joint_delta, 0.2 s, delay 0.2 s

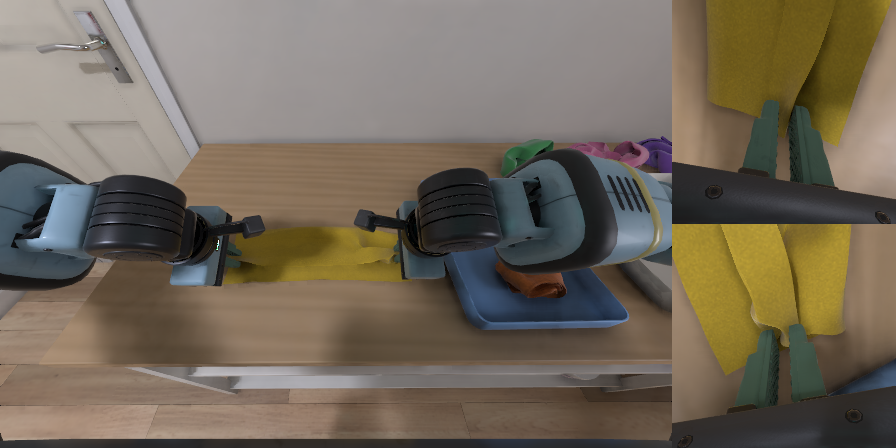R joints 122 37 -86 128 65 -94 0, 480 -123 786, 39 -1 -92, 92 0 39, 10. L joints 132 51 -97 134 68 -83 -5, 470 192 786, 39 0 -92, -92 0 -39, 10. Torso joints 246. Base. Head 0 49. Camera 240 0 1143, 66 0 -75, 0 -100 0

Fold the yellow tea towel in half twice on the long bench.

R497489531431638486445521 L503483522429655478430522 B500500500
